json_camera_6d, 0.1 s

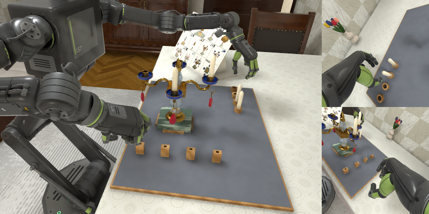R -82 75 616, -1 66 75, 96 -22 20, 26, tips 16 18 106, 16 75 107, 6 43 74, -10 40 66, -22 39 60. L 340 -141 1061, -1 84 54, -72 -38 57, 42, tips 15 -18 124, 24 -75 125, 6 -76 125, -10 -40 66, -21 -39 60. Base. Camera 616, 1 -84 -54
{"right": {"position": [-0.082, 0.075, 0.616], "rotation": [-0.296, -0.721, 0.627, 0.955, -0.217, 0.201], "gripper": 0.026, "thumb": [0.016, 0.018, 0.106], "index": [0.016, 0.075, 0.107], "middle": [0.006, 0.043, 0.074], "ring": [-0.010, 0.040, 0.066], "little": [-0.022, 0.039, 0.060]}, "left": {"position": [0.340, -0.141, 1.061], "rotation": [-0.689, 0.387, -0.613, -0.725, -0.382, 0.573], "gripper": 0.042, "thumb": [0.015, -0.018, 0.124], "index": [0.024, -0.075, 0.125], "middle": [0.006, -0.076, 0.125], "ring": [-0.010, -0.040, 0.066], "little": [-0.021, -0.039, 0.060]}, "base": [0.000, 0.000, 0.000]}

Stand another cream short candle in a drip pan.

{"right": {"position": [-0.082, 0.075, 0.616], "rotation": [-0.296, -0.720, 0.628, 0.955, -0.218, 0.201], "gripper": 0.026, "thumb": [0.016, 0.018, 0.106], "index": [0.016, 0.075, 0.107], "middle": [0.006, 0.043, 0.074], "ring": [-0.010, 0.040, 0.065], "little": [-0.021, 0.039, 0.060]}, "left": {"position": [0.341, -0.126, 1.071], "rotation": [-0.685, 0.390, -0.615, -0.728, -0.382, 0.569], "gripper": 0.042, "thumb": [0.015, -0.018, 0.124], "index": [0.023, -0.075, 0.125], "middle": [0.006, -0.076, 0.125], "ring": [-0.010, -0.040, 0.066], "little": [-0.021, -0.040, 0.059]}, "base": [0.000, 0.000, 0.000]}
